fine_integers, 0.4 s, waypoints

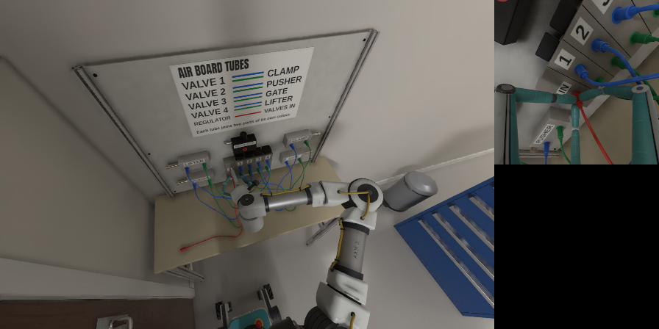R 708 -86 144, 95 7 -32, -31 -7 -95, 8, tips 0 -7 165, 11 6 168, -12 4 167. Base. Head -16 53. Camera 221 -28 862, 57 -17 -80, -28 -96 0
70752,-8628,14431,-15251,13472,-10280,802,0,-684,16459,1076,555,16753,-1157,410,16707,0,0,0,-2873,9295

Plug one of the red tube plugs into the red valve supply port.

69897,-8765,13946,-14856,14007,-10745,2310,0,-1754,16803,1624,940,16759,-1511,925,16796,3,59,0,-2876,9313
